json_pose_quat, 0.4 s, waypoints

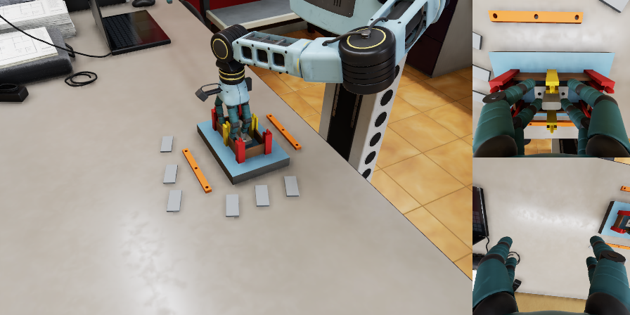R 383 -360 312, 0 0 -100, 0 100 0, 112, tips 19 -66 131, 19 66 131, -19 66 131, -19 -66 131. L 420 25 87, 0 0 -100, -18 -98 0, 47, tips 19 32 131, 19 -31 131, -19 -21 134, -19 22 135. Camera 869 690 680, -42 -62 -66, -82 58 -2
{"right": {"position": [0.383, -0.360, 0.312], "rotation": [0.001, 0.000, -1.000, 0.000], "gripper": 0.112, "thumb": [0.019, -0.066, 0.131], "index": [0.019, 0.066, 0.131], "middle": [-0.019, 0.066, 0.131], "ring": [-0.019, -0.066, 0.131]}, "left": {"position": [0.420, 0.025, 0.087], "rotation": [0.002, 0.996, -0.089, -0.002], "gripper": 0.047, "thumb": [0.019, 0.032, 0.131], "index": [0.019, -0.031, 0.131], "middle": [-0.019, -0.021, 0.134], "ring": [-0.019, 0.022, 0.135]}}

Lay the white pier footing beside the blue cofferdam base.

{"right": {"rotation": [0.000, 0.000, -1.000, 0.000]}, "left": {"position": [0.418, 0.027, 0.170], "rotation": [0.001, 0.996, -0.084, 0.003], "gripper": 0.048, "index": [0.019, -0.032, 0.131], "middle": [-0.019, -0.007, 0.130], "ring": [-0.019, 0.008, 0.131]}}
